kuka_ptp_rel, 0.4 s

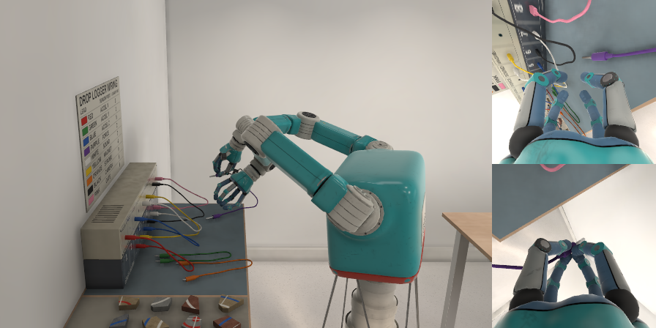R joints 103 43 -74 86 -106 79 -70, 618 -101 114, 53 3 -85, 63 -68 38, 6, tips 0 -14 121, 5 0 118, 0 5 118, -14 0 122. L joints 128 18 -109 89 -93 91 0, 523 71 72, 54 54 -64, 18 -82 -55, 31, tips 0 22 123, 22 0 123, 0 -22 123, -22 0 123. Torso joints 282. Base. Camera -111 1371 650, 37 -88 -29, -92 -39 2

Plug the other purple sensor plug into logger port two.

R: PTP_REL {A1 0.79, A2 2.40, A3 0.85, A4 3.47, A5 1.14, A6 1.57, A7 1.00}
R: GRIP(0.0)
L: PTP_REL {A1 -1.00, A2 -1.30, A3 -0.36, A4 -4.64, A5 2.34, A6 2.45, A7 1.02}
L: GRIP(31.3)
